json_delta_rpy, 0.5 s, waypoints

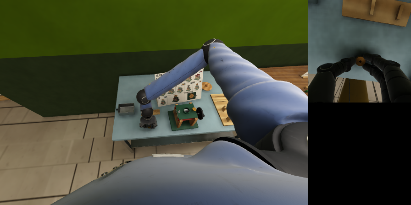R 465 -44 11, 0 -1 -100, -3 -100 1, 18, tips 0 -21 176, 15 19 178, -15 19 178. Base. Camera 126 -19 887, 53 -11 -84, -20 -98 0

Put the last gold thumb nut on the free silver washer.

{"arm": {"position": {"x": -0.2, "y": -0.6, "z": 32.4}, "rotation": {"roll": 0.2, "pitch": 0.1, "yaw": -1.0}, "grip": 0.02, "thumb": {"thumb_x": 0.0, "thumb_y": 7.0, "thumb_z": -2.0}, "index": {"index_x": 0.0, "index_y": -6.0, "index_z": -2.0}, "middle": {"middle_x": 0.0, "middle_y": -6.0, "middle_z": -2.0}}, "base": {"forward": 0.1, "left": 0.0, "turn_left": 0.0}}
